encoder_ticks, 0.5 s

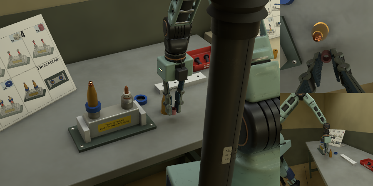R joints -7 34 -4 113 4 33 -12, 479 32 53, 0 1 -100, 21 -98 -1, 20. Torso joints 405. Base. Camera -476 335 775, 82 -17 -55, -21 -98 -2
1970,2440,2006,3328,2098,2428,1909,20,405,0,0,2048

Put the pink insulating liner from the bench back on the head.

1899,2320,2002,3272,2077,2604,1994,12,405,0,0,2048
